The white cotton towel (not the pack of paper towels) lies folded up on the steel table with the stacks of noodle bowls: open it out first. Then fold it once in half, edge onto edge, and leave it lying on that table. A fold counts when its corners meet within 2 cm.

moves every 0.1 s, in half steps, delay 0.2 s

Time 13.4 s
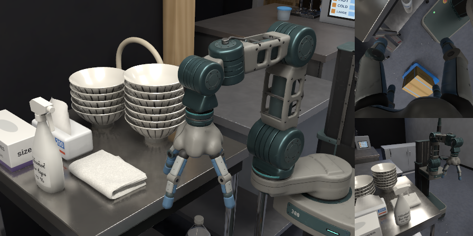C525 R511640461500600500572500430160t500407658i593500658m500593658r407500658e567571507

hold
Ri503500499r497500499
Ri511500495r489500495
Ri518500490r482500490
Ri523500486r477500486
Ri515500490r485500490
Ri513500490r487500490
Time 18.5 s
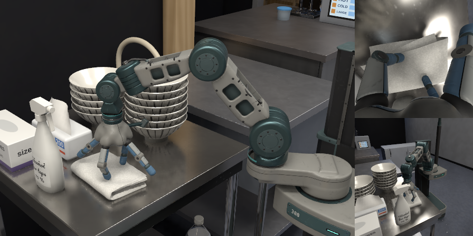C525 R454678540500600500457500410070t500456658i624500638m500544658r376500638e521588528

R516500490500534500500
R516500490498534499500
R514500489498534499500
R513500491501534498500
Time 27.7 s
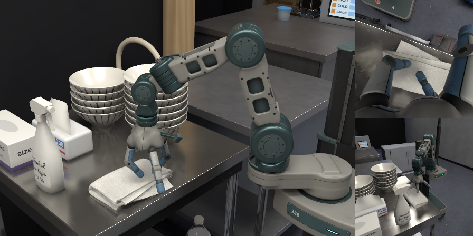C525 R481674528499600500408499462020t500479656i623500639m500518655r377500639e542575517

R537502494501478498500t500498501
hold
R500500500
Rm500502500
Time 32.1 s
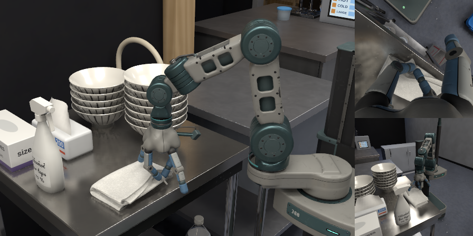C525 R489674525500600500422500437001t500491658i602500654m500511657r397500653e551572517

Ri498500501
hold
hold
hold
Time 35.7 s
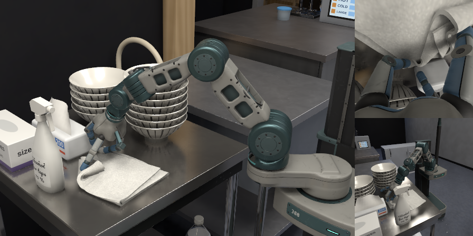C525 R437678575462585536414453519032t500474658i623500639m500525657r381500642e521589529

Rt500501500r499500500
Ri500500499r499500499
Ri499500501
Ri498500502
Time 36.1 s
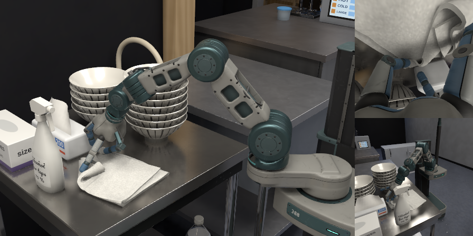C525 R437679574462585537413454519031t500475657i630500632m500525657r377500639e520589528

Ri499500502
hold
R501492498501498498500t500493500i497500503m500507500
R504460496501492494500t500485500i497500504m500515500
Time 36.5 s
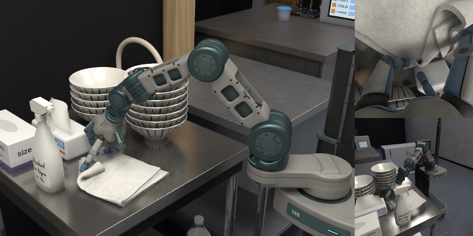C525 R437679574462585537413454519031t500475657i628500634m500525657r376500638e520589528

R508434493502484487500i496500504
R512448490502478483500t500492500i498500502m500509500
R513478487500476482500
R513496482498476481500
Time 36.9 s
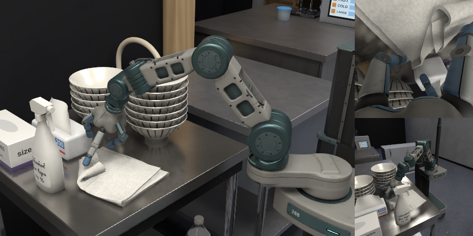C525 R438670573464587534410459511057t500462658i624500638m500538658r376500638e523586528

R515498479498476481500
R517500475496474480500
R518502473496474480500
R521500472496472480500
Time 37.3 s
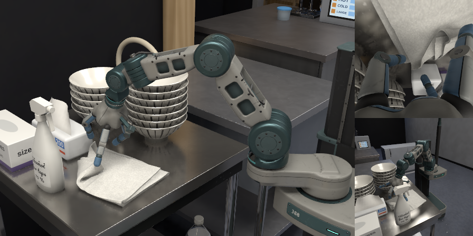C525 R441669569471592528404472494060t500461658i624500638m500540658r376500638e524585528

R521502468495470479500
R521504466495470479500
R521506463492470480500
R522504460492468480500
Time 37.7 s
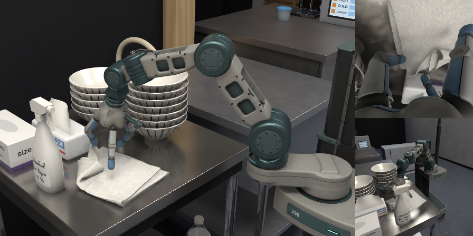C525 R446669562480596519404485475060t500461658i624500638m500540658r376500638e524585529

R525506459491468482500
R524508456489468481500
R524508456488468483500
R524508456488466483500
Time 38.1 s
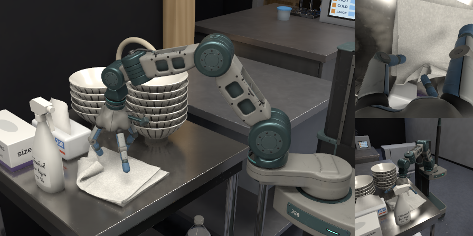C525 R451670553490599510412495453060t500461658i624500638m500540658r376500638e524585528

R525508459487470485500
R515506474491482491500
hold
hold
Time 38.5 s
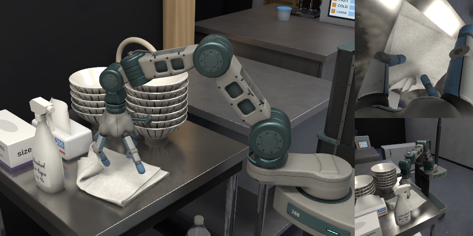C525 R456672544500600501424500435060t500461658i624500638m500540658r376500638e524586528

hold
R503522495500512500500
R505542489500524500500
R504546491500520500500
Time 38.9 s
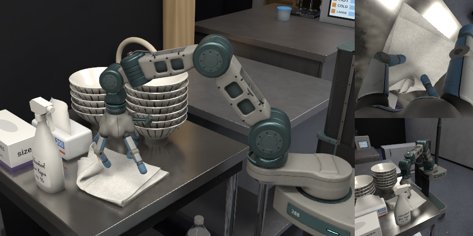C525 R456672544500600500425500434060t500461658i624500638m500540658r376500638e523586529

R502538496
R503528499500502500500
R504518500
R525508508500504500500
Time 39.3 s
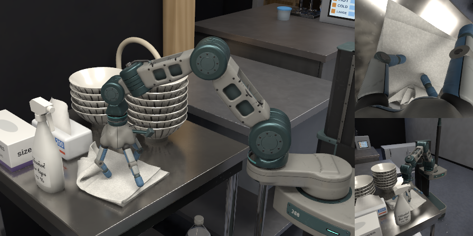C525 R457682542500600500417500444060t500461658i624500638m500540658r376500638e522587528

R548504515500506500500e534474513
R562502520500508500500
R564502521500508500500
R563502518500508500500m500499500
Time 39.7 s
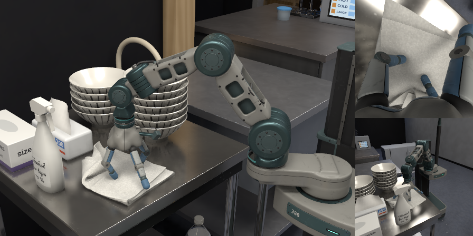C525 R462683543500600500416500446060t500461657i624500638m500540658r376500638e524585529

R563502518501508498500
R564502521499508497500t500498501
R562502520499508497500
R562500520501508498500
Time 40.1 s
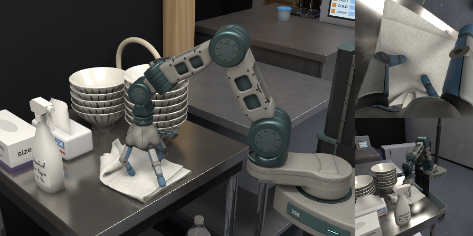C525 R475683547499600500413499451060t500461657i624500638m500540658r376500638e534579530

R558498518501506498500t500498500
R537488512m500499500
R513476504498498499500t500506500m500493500
R499468497498496499500t500512500m500488500
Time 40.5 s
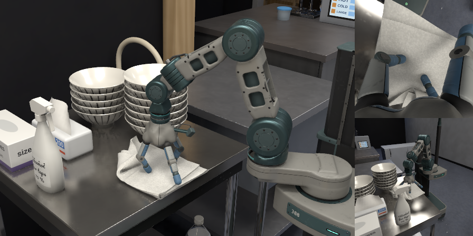C525 R489683551500600500410500456060t500460658i624500638m500540658r376500638e543575530

R495466497500494500500t500513500m500488500
R482466500501492498500t500511496i499500501m500484494r501500501
R467466504501490498500t500503500i500500499m500496500r500500499
R451466509500490500500t500508497i499500501m500489496r501500501
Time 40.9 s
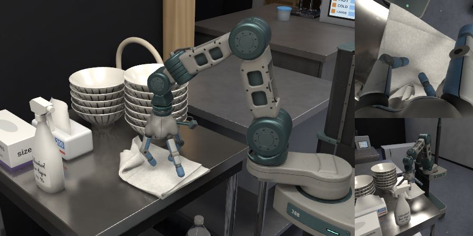C525 R489676551500600500412500453038t500472658i624500638m500528657r376500638e547574530

R445468511500488500500t500498502i501500499m500504503r499500499
R462480508t500498501m500504502
R485494504
hold
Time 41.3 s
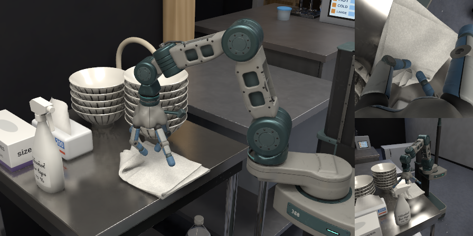C525 R479669553500600500416500446027t500476656i624500638m500522656r376500638e542576531

hold
hold
R477514511497514505500
R456528521495526511500
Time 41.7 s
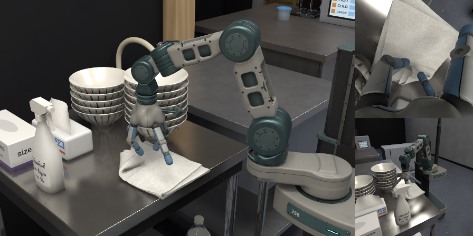C525 R478669553500600500416500446033t500474657i624500638m500526657r375500638e541576531

R451536522495530511500
R460534518495524511500
R478530509496514507500
R493526505
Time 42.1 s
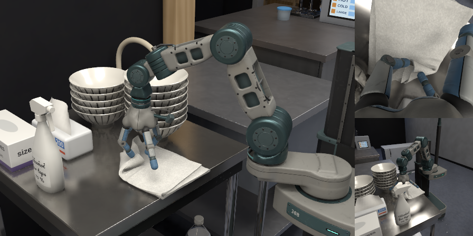C525 R470675557494600498408494461034t500474657i624500638m500526657r375500638e536579535

R500522500
R500518500t500504500m500495500
R498512499
R495504497t500505500m500495500
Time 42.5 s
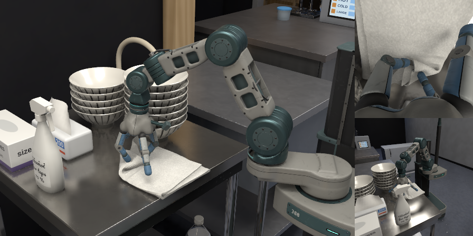C525 R468680558492600497407491464033t500474657i624500638m500526657r375500638e533581537

R495500497t500505500m500495500
R495500497t500505500m500495500
R495502497t500505500m500495500
R493500496t500505500m500494500
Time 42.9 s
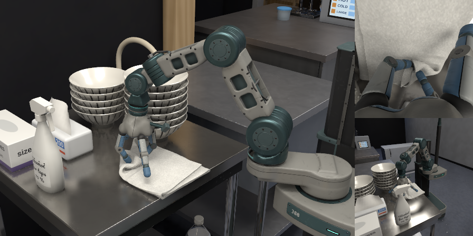C525 R467681558492600497407491464022t500480657i624500638m500521658r375500638e532581537

R493500496t500505500m500494500
R495500497t500505500m500494500
R495500497t500506500m500494500
R495500497t500506499m500493499
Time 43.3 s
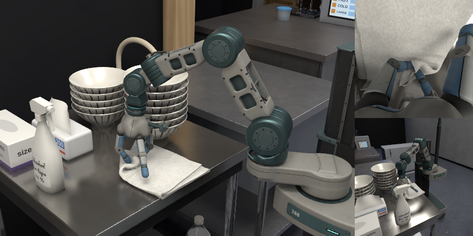C525 R466681557492600497407491464011t500485658i624500638m500515658r375500638e531582537

R496502498t500507499m500492499
R498500499t500504498m500495498
R494484499t500515492i498500502m500479488r502500502
R488466501t500526484i495500504m500464474r505500505
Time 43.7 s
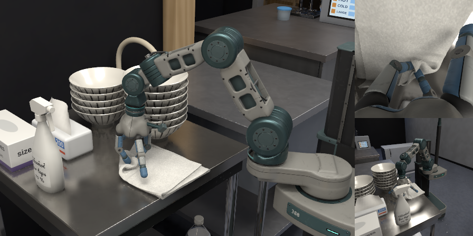C525 R465680557492600497407491464007t500487659i624500638m500513660r375500638e530582537

R486458502t500532478i493500506m500456464r507500506
R488460501i493500506r507500506
R493474501i493500505r507500505
Rt500530479i493500505r507500505
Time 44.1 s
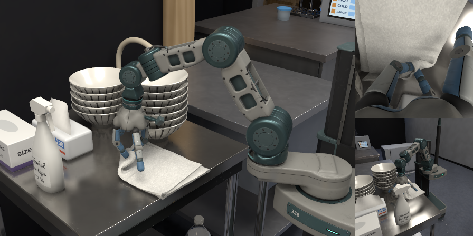C525 R463674557492600497407491464002t500490658i619500642m500511659r381500642e531582536

Ri493500505r507500505
R500500500i493500505r507500505
Ri493500505r507500505
Ri493500504r507500504
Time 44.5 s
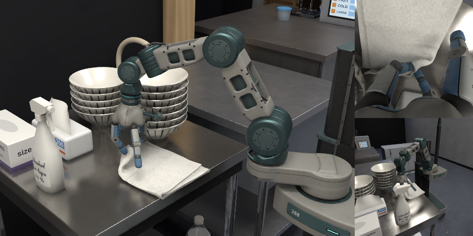C525 R462672557492600497407491464002t500490658i612500648m500511659r388500648e531582536

Ri496500502r504500502
hold
Ri497500501r503500502
Ri496500502r504500502
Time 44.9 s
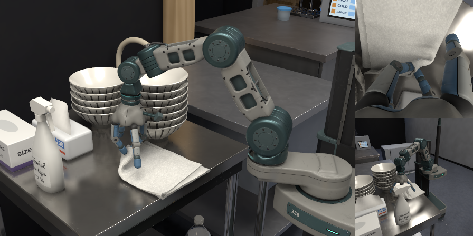C525 R462671557492600497407491464002t500490658i604500653m500511659r396500653e531582536

Ri495500502
Ri496500502r501500500
Rr502500501
Rr503500501
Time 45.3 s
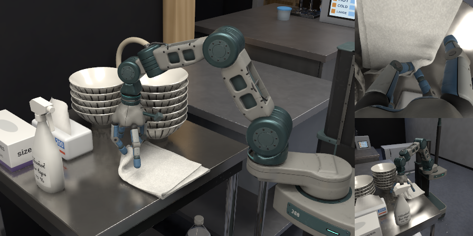C525 R462671557492600497407491464002t500490658i599500655m500511659r400500655e531582536

hold
hold
hold
hold
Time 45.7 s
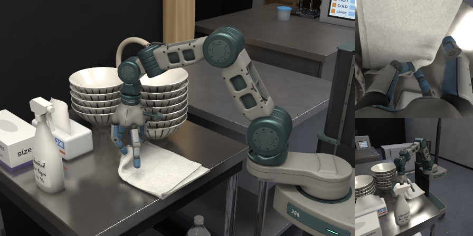C525 R462671557492600497407491464002t500490658i598500656m500511659r402500656e531582536

hold
hold
hold
hold
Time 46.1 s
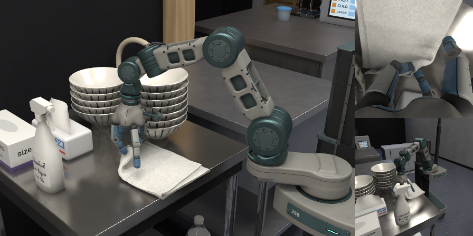C525 R462671557492600497407491464002t500490658i598500656m500511659r403500656e531582536

hold
hold
hold
hold
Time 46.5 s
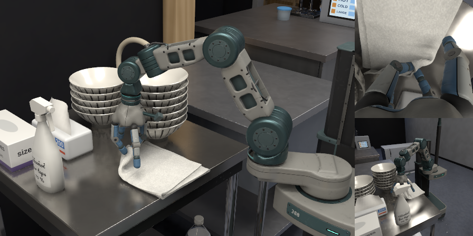C525 R462671557492600497407491464002t500490658i598500656m500511659r403500656e531582536

hold
hold
hold
hold
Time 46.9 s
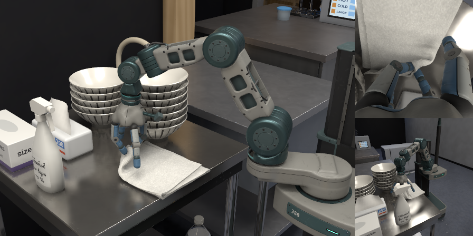C525 R462671557492600497407491464002t500490658i598500656m500511659r403500656e531582536

hold
hold
hold
hold
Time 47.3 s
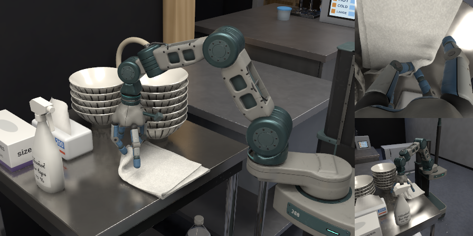C525 R462671557492600497407491464002t500490658i598500656m500511659r403500656e531582536

R476488499503512504500
R452480498504524506500
R442486496503528508500
R444500496502528510500
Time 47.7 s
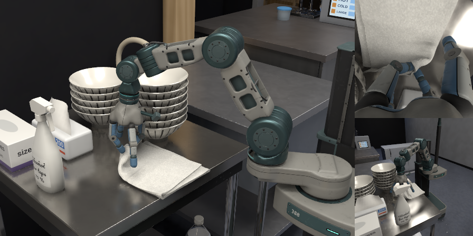C525 R459670557490600498405490470002t500490658i598500656m500511659r403500656e530582536

R449514499503528513500
R453524496501528512500
R460530496500524509500
R469532496501518507500
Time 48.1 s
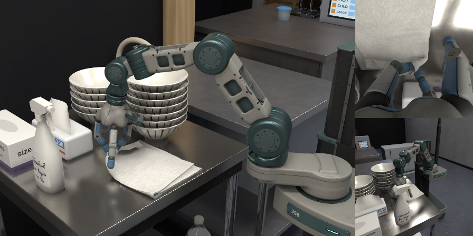C525 R447671557484599502402484489002t500490658i598500656m500511659r403500656e525586534

R476534495500512504500
R483534494499510502500t500529480m500458465
R490524497t500519486i507500497m500469476r493500497
R496508498t500501495i517500490m500493491r485500492
